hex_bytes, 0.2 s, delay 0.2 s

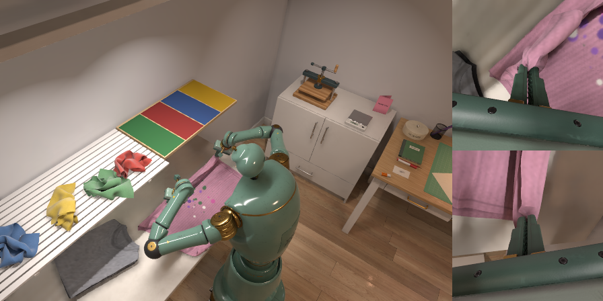R 55 1437 1404, -34 91 24, -93 -36 8, 3. L -187 1372 987, -41 87 27, 91 40 8, 4. Base. Camera 2302, 5 70 71, 100 -8 0

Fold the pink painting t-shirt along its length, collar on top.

7CA86D80B7B3817920F6788D7268368D8857958F2A800800800
